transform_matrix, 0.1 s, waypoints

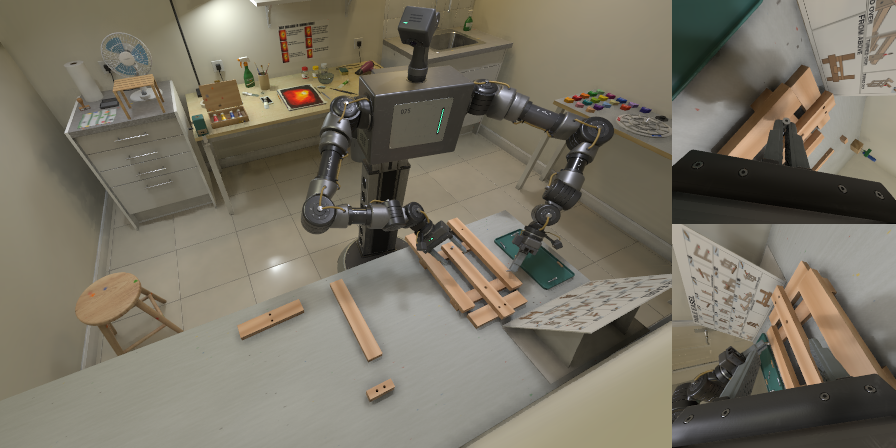R 506 9 147, 52 63 -57, -8 -63 -77, 68. L 565 232 76, 38 -49 -78, 59 -52 61, 5. Base. Camera 1031 -510 975, -67 15 -73, 23 97 -2
right matrix: 0.847 -0.084 0.525 0.506 -0.454 -0.629 0.631 0.009 0.277 -0.773 -0.571 0.147; gripper: 0.068
left matrix: 0.708 0.593 0.384 0.565 0.701 -0.520 -0.489 0.232 -0.091 0.615 -0.784 0.076; gripper: 0.005
base: 0.000 0.000 0.000

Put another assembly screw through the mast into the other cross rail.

right matrix: 0.854 -0.076 0.515 0.506 -0.441 -0.631 0.639 0.009 0.276 -0.772 -0.572 0.147
left matrix: 0.939 -0.050 0.341 0.575 0.187 -0.757 -0.626 0.196 0.290 0.651 -0.701 0.083; gripper: 0.000
base: 0.000 0.000 -0.001
